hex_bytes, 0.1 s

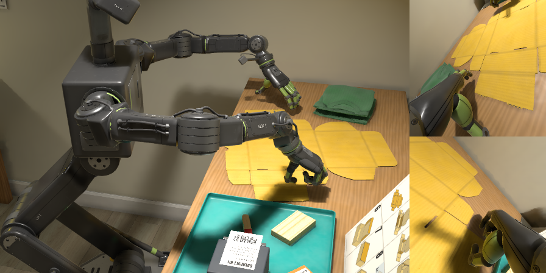R 264 869 1208, -8 100 0, 100 8 1, 25, tips 16 19 106, 16 74 108, 6 44 74, -10 40 66, -21 39 60. L 240 870 1724, -2 100 2, -69 -3 72, 96, tips 15 36 106, 21 -130 107, 4 -130 108, -12 -131 104, -31 -125 84. Base. Camera 1732, -1 50 86, 100 2 0

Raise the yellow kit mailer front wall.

7F980B82B813803809BF78008008008008008008008008008008008008008008008057FF8418028037F9000800800800800800800800800800800800800800800800800800800
